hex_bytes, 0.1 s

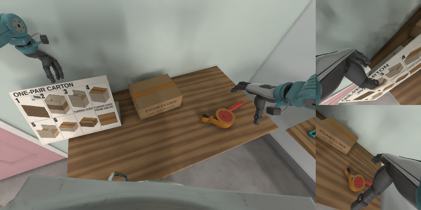R 333 412 294, 0 100 0, -19 0 98, 96, tips 15 -29 113, 21 122 114, 4 123 115. L -462 406 449, 13 87 -47, 24 -49 -84, 58, tips 15 -10 124, 21 -83 126, 4 -83 125. Base. Head 4 54. Camera 1496, 0 81 59, 100 0 0

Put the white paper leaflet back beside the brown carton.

8008008008008008000008008008008008008008008008007FE7F287F800800800656800800800800800800800800800800800800800800
